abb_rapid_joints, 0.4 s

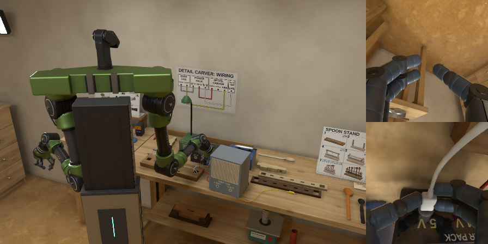R joints 35 1 94 -32 -65 -97, 464 -531 883, 36 -7 -93, 24 97 2, 9, tips 0 -13 128, 12 12 129, -12 14 130. L joints 40 -20 132 -24 -76 -120, 326 450 988, 31 3 -95, -9 100 0, 15, tips 0 17 145, 12 -16 146, -12 -16 146. Torso joints 729. Base. Camera -1366 -252 2030, 91 -5 -42, -6 -100 0
T_ROB_R: MoveAbsJ [35.3,1.3,94.1,-32.0,-65.0,-97.4], vmax, fine, tool0;
T_ROB_R: g_MoveTo 9.0;
T_ROB_R: Set_thumb [0.0,-12.7,128.1];
T_ROB_R: Set_index [11.5,12.4,129.5];
T_ROB_R: Set_middle [-11.5,14.3,130.0];
T_ROB_L: MoveAbsJ [39.9,-20.1,132.3,-23.8,-75.7,-119.8], vmax, fine, tool0;
T_ROB_L: g_MoveTo 15.3;
T_ROB_L: Set_thumb [0.0,16.6,145.1];
T_ROB_L: Set_index [11.5,-15.9,146.4];
T_ROB_L: Set_middle [-11.5,-15.6,146.4];
Set_torso [729.0];
Set_base [0.0,0.0,0.0];

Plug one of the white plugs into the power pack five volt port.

T_ROB_R: MoveAbsJ [35.2,2.3,92.9,-32.0,-64.9,-97.2], vmax, fine, tool0;
T_ROB_R: g_MoveTo 0.0;
T_ROB_R: Set_thumb [0.0,-3.5,122.6];
T_ROB_R: Set_index [11.5,5.7,126.1];
T_ROB_R: Set_middle [-11.5,5.7,125.9];
T_ROB_L: MoveAbsJ [39.7,-20.1,132.2,-23.9,-75.8,-119.7], vmax, fine, tool0;
T_ROB_L: g_MoveTo 15.8;
T_ROB_L: Set_thumb [0.0,16.8,145.2];
T_ROB_L: Set_index [11.5,-15.6,146.3];
T_ROB_L: Set_middle [-11.5,-16.1,146.3];
Set_base [0.1,0.0,0.0];
